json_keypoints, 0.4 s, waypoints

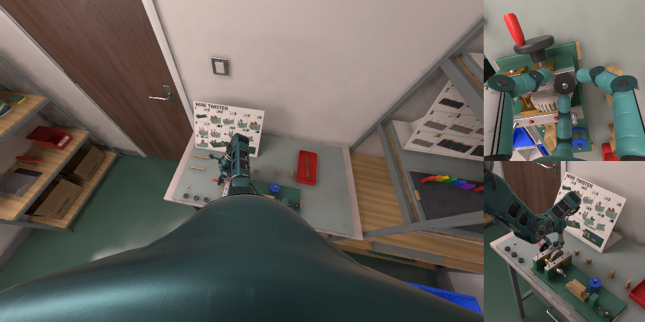R 470 96 122, 0 1 -100, 65 -76 0, 37, tips 0 -27 152, 23 13 152, -23 14 152. Base. Camera 96 4 919, 50 3 -87, 7 -100 0
{"arm": {"points": [470.0, 95.7, 242.4, 451.6, 118.3, 122.5, 488.7, 74.6, 122.3], "thumb": [0.0, -27.1, 152.2], "index": [23.2, 13.4, 152.2], "middle": [-23.4, 13.5, 152.0]}, "base": [0.0, 0.0, 0.000]}

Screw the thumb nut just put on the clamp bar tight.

{"arm": {"points": [470.3, 95.9, 242.2, 462.9, 105.3, 122.2, 477.8, 87.7, 122.2], "thumb": [0.0, -16.6, 148.7], "index": [9.7, 5.7, 147.7], "middle": [-11.4, 6.4, 147.1]}, "base": [0.0, -0.1, 0.000]}
